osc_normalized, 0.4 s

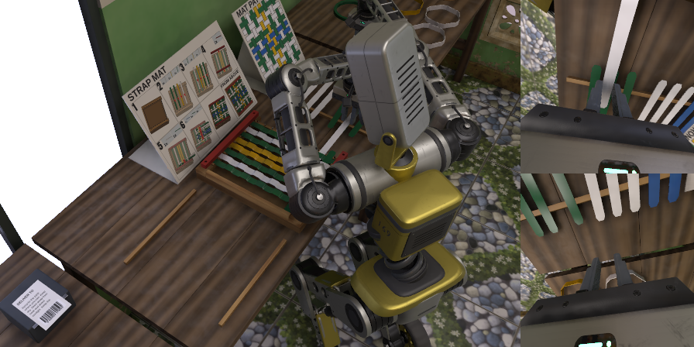R 618 -331 94, 0 0 -100, 88 47 0, 25. L 370 -118 59, -1 1 -100, 88 47 0, 18. Base. Camera -579 691 1206, 58 -30 -76, -47 -89 0

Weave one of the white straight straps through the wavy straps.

[0.000, 0.000, 0.000, 0.000, 0.000, 0.000, 0.55, -0.025, 0.055, -0.008, 0.000, 0.000, 0.000, 0.74, 0.000, 0.000, 0.000]
